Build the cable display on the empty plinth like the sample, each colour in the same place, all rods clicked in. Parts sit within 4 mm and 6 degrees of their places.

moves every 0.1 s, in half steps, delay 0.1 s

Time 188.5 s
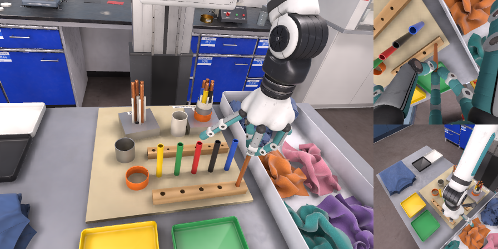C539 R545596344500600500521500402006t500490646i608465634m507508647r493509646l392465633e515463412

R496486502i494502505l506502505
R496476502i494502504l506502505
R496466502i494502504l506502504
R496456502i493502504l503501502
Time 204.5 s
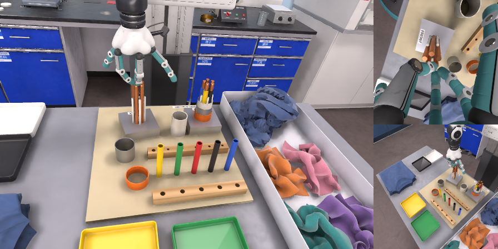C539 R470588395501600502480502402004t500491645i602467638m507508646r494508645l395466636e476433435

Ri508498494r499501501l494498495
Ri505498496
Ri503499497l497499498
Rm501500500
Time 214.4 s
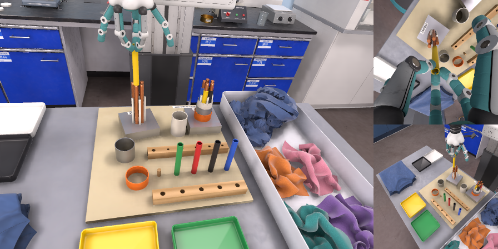C539 R470564396503600499504499400010t500486646i589471645m507510647r492510646l410471645e481422459

R498502501
R498502501
R499504503
R497504504
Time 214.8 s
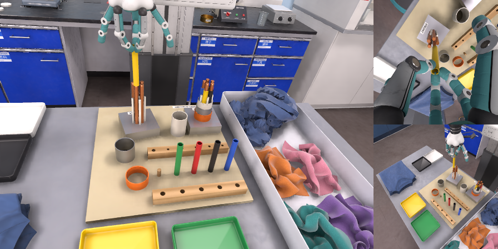C539 R470564395503600499504499400010t500486646i589471645m507510647r492510646l411471645e480422459

R497504504
R499504503
R499506503
R498510501
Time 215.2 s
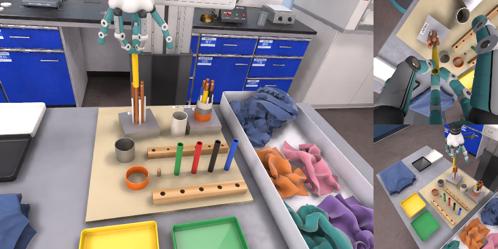C539 R470566396503600499504499400010t500486646i589471645m507510647r492510646l411471646e480423458

R498510501
R500510500
R498510501t500510495m495491495
R498512501
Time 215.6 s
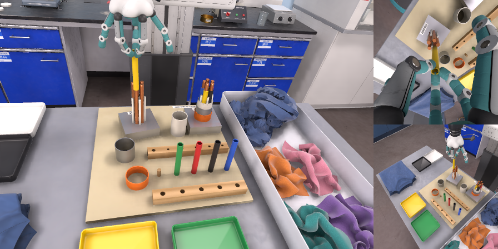C539 R470568396503600499504499400010t500486646i589471645m507510647r492510646l411471646e480423456

R498510501
R498510501
R498510501
R498510501
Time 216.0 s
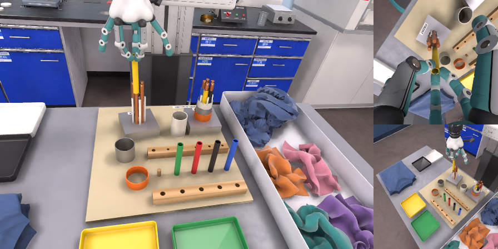C539 R470571395503600499504499400010t500486646i589471645m507510647r492510646l411471646e479424453

R498510501
R499510503
R499508503
R498508501
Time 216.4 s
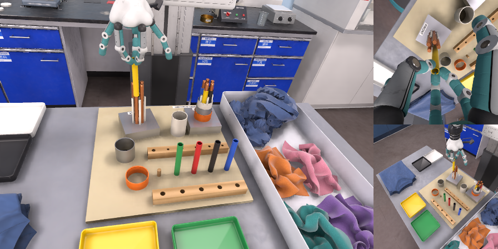C539 R469573395503600499504499400010t500486646i589471645m507510647r492510646l411471646e479425451

R498510501
R498510501
R499510503
R498510501
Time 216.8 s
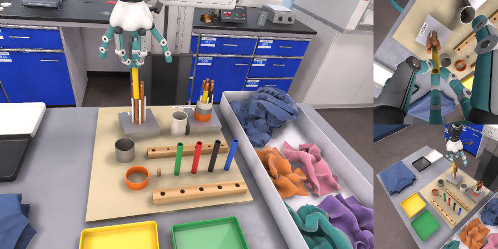C539 R469575395503600499504499400010t500486646i589471645m508510647r492510646l411471646e478426449

R498512501
R499512503
R499512503
R499512503
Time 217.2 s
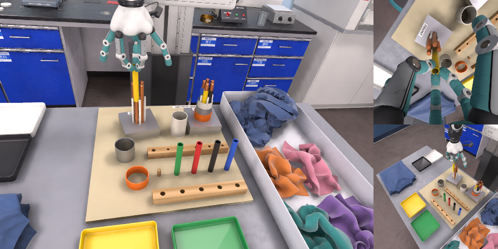C539 R470578395503600499504499400010t500486646i589471645m508510647r492510646l411471646e478427446

R499512503
R499510503
R499510503
R499512503
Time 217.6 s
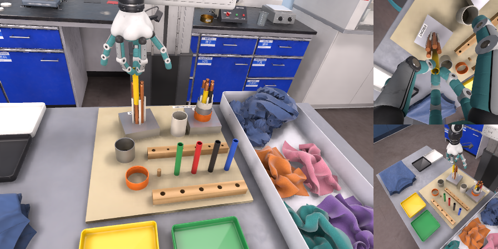C539 R470581396503600499504499400010t500486646i589471645m508510647r492510646l411471646e477428444

R498512501
R498510501
R496510502
R497512504
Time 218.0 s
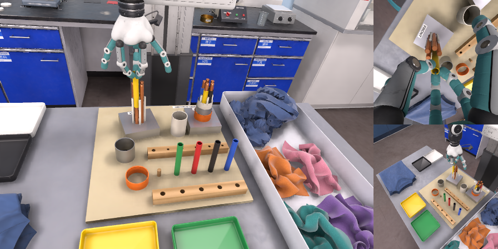C539 R470583396503600499504499400010t500486646i589471645m508510647r492510646l411471646e477430441

R499498503
R498492501m493492494r505493496
hold
hold
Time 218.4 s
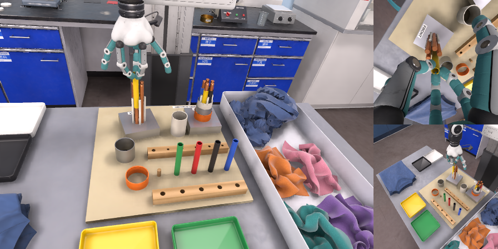C539 R470584396503600499504499400010t500486646i589471645m508510647r493510646l411471646e477430441

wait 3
R499502503
R499506503
R499510503
R500510500
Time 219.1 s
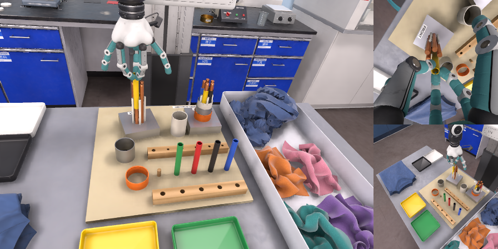C539 R470585396503600499504499400010t500486646i589471645m508510647r493510646l411471646e477430440

R500510500
R498510501
R499508503
R499506503
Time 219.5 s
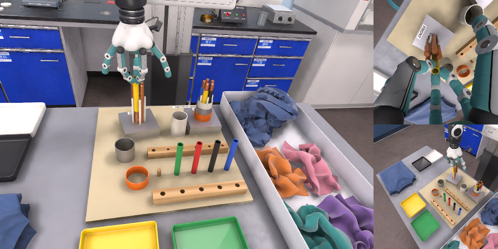C539 R470587395503600499504499400010t500486646i589471645m507510647r492510646l411471646e476432438

R499506503
R498504501
hold
R499500503
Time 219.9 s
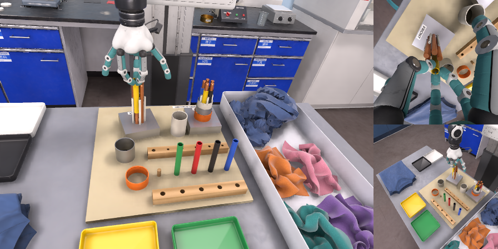C539 R470588395503600499504499400010t500486646i589471645m507510647r492510646l411471646e476433436

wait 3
Rt500508496m496493496r504494496
Rt500503499m498498499r501498499
Rt500499500m500501500r500501500
Rm500501500r500501500
Rt500499499m500501499r500501499
Rm501501499r499501499
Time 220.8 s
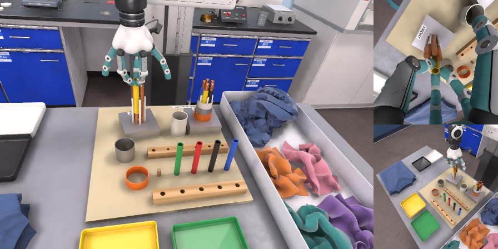C539 R470589396503600499504499400013t500484647i589471645m508511647r492512647l411471646e476433436

Rt500497500m502502500r498502500
Rt500495500i508497496m504505500r497504500l492497496
Rt500496500i515495491m503504500l487496492
Ri516495490l487496492
Ri514495490l487496491
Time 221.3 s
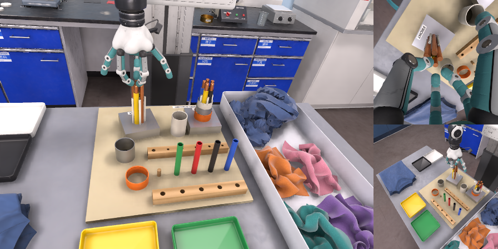C539 R470589396503600499504499400022t500480646i596469641m511515647r489515646l405469642e476433436

R501494502i510497492l488496491
R501490502l491497493
R500486500i504499497
R501484497
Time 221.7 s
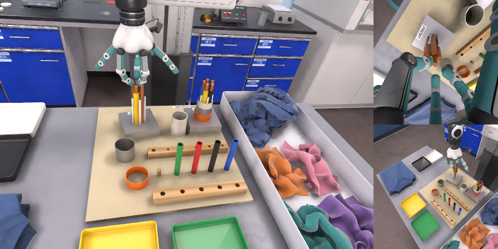C539 R470588396503600499504499400024t500480646i610464631m512516647r488516646l389464631e476432437

R502488499l498499498
hold
R499498503
Rl499500499
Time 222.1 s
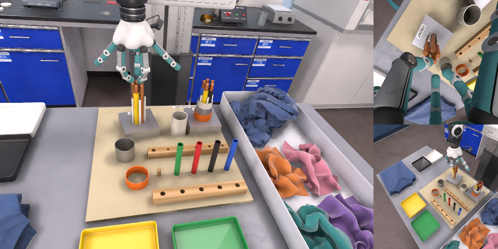C539 R470585395503600499504499400024t500480646i613463629m512516647r488516646l388463630e477431439

R498498501t500498500m501502500r499502500
R502498495t500497500m502503500r498503500
R509498487
R520498477500498500500t500499500m501501500
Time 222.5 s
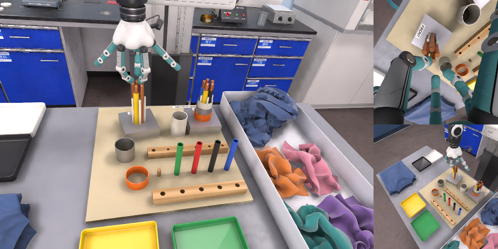C539 R471585394503600499504499400028t500477646i613463629m513518647r487518646l389464631e477431439

R529498468l498499498
R536500460500496500500
R540504454501492502500
R544510445501490502500
